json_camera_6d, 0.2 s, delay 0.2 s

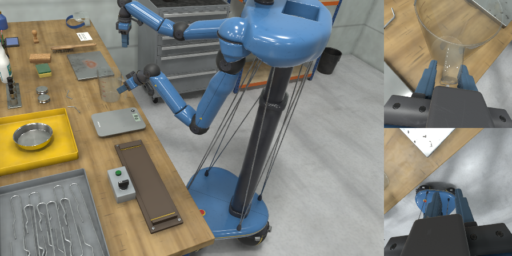R -363 -460 1812, -10 81 58, 6 -58 81, 26. L -338 -194 1627, -71 26 65, 47 -50 72, 40. Camera 1879, 11 -78 -62
{"right": {"position": [-0.363, -0.460, 1.812], "rotation": [-0.993, -0.116, -0.007, 0.062, -0.578, 0.814], "gripper": 0.026}, "left": {"position": [-0.338, -0.194, 1.627], "rotation": [-0.517, -0.823, -0.235, 0.472, -0.503, 0.724], "gripper": 0.040}}

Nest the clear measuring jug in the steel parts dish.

{"right": {"position": [-0.364, -0.460, 1.812], "rotation": [-0.993, -0.116, -0.007, 0.062, -0.577, 0.814], "gripper": 0.026}, "left": {"position": [-0.339, -0.195, 1.627], "rotation": [-0.517, -0.823, -0.235, 0.472, -0.504, 0.724], "gripper": 0.000}}
